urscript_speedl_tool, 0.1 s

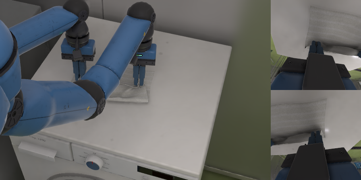R 17 926 898, -2 99 -17, 100 0 -9, 6. L -166 927 916, -2 98 -18, 100 0 -9, 6. Camera 1820, 0 73 68, 100 -1 0

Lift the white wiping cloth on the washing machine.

speedl(in_tool([0.013, -0.001, 0.012, -0.01, -0.09, 0.00]), a=5) # right
rq_move(241) # right
speedl(in_tool([0.007, 0.001, 0.016, 0.03, -0.07, 0.00]), a=5) # left
rq_move(242) # left
